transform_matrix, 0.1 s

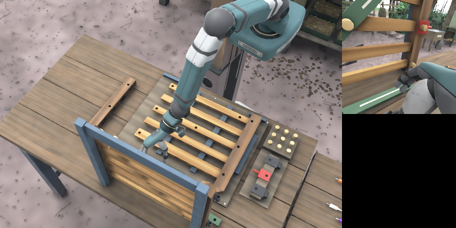R 15 -646 80, 40 -37 -84, -68 -73 0, 52, tips 15 13 124, 24 80 125, 6 80 125. Base. Camera 450 -1070 1397, -34 41 -85, 77 64 0
matrix: 0.614 -0.682 0.396 0.015 -0.571 -0.731 -0.374 -0.646 0.545 0.004 -0.838 0.080; gripper: 0.052; thumb: 0.015 0.013 0.124; index: 0.024 0.080 0.125; middle: 0.006 0.080 0.125
base: 0.000 0.000 0.000

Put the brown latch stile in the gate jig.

matrix: 0.613 -0.682 0.398 0.014 -0.571 -0.731 -0.374 -0.646 0.546 0.002 -0.838 0.080; index: 0.023 0.080 0.126; middle: 0.007 0.080 0.125
base: 0.001 0.000 -0.012
